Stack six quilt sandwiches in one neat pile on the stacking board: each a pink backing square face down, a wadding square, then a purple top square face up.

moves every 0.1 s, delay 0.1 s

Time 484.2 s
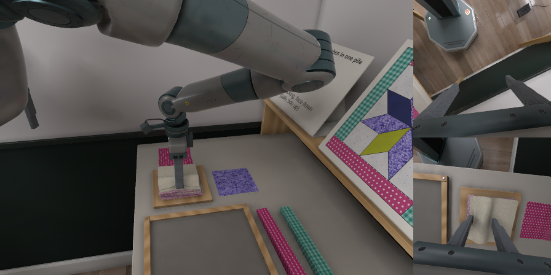C531 R480641418501600501488499599052e547536381 L350605442500600499401501516128e282568401

R500498503496500499500e495496512
R499497504495500499493
R499497504494500499500
R499496504494500499500
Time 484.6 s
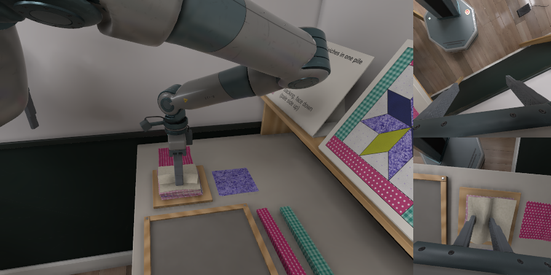C531 R479641419502600497488504599038e546535385 L350605442500600499401500516128e282568401

hold
R499497501
R499498499499500500500
hold
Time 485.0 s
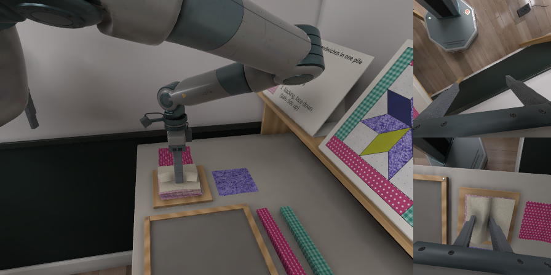C531 R479640420502600493488507599038e544534387 L350605442500600499401501516128e282568401

R500499499
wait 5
R500499499
hold
hold
R500498501500500500493
R500497502501500500490
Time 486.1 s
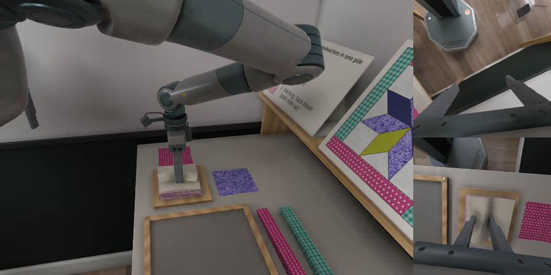C531 R479640420502600493488508599035e545534387 L350605442500600499401501516128e282568401

R499495502502500500491
R499495502504500501490
R499495501505500501491
R499496501505500501491
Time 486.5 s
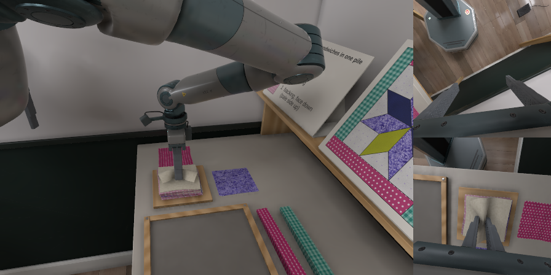C531 R479638421502600495488505599013e545534386 L350605442500600499401501516128e282568401

R499497500505500501500
R500498500504500500500
R500498500503500500500
hold
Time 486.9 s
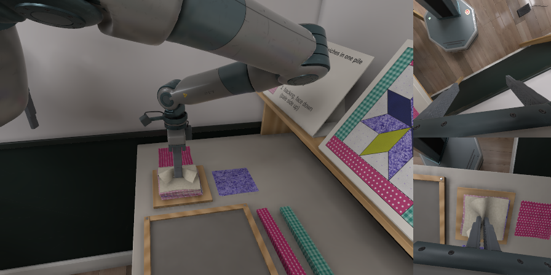C531 R479638421501600500488500599008e546534384 L350605442500600499401501516128e282568401

hold
R500499499501500500495
hold
hold
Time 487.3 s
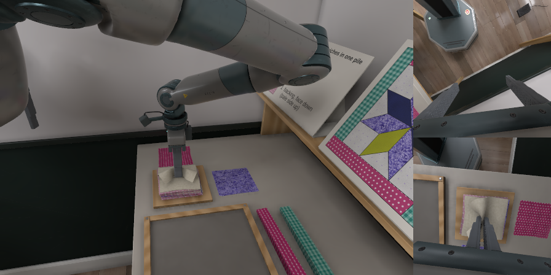C531 R479638421501600501488499599004e547534384 L350605442500600499401501516128e282568401

R500500499500500500500
hold
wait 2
R500490501
R500481503
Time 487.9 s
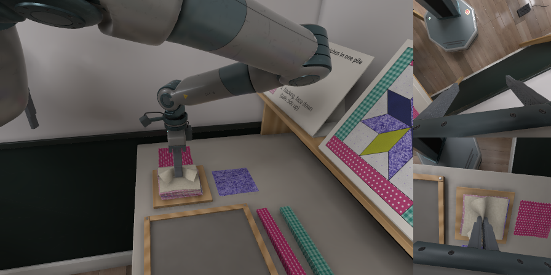C531 R479638421501600501488499599004e547534384 L350605442500600499401501516128e282568401

R499471506
R499467509
R499462513
R499460516e501477511
